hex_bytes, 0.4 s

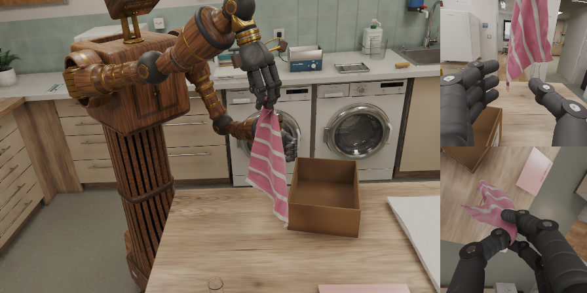R 87 332 851, 22 94 -25, 45 -33 -83, 0, tips 0 -6 144, 23 -6 144, 0 9 150, -23 -7 144. L 143 592 1047, -13 -12 -98, -99 1 13, 39, tips 0 30 145, 23 -28 147, 0 -28 147, -23 -28 147. Camera 827, -4 47 88, 100 9 0

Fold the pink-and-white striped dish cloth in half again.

7FB7F780484C7D4856FFF8008008008008008008008008008008008008027DC85C80881B7F3AEF800800800800800800800800800800800800
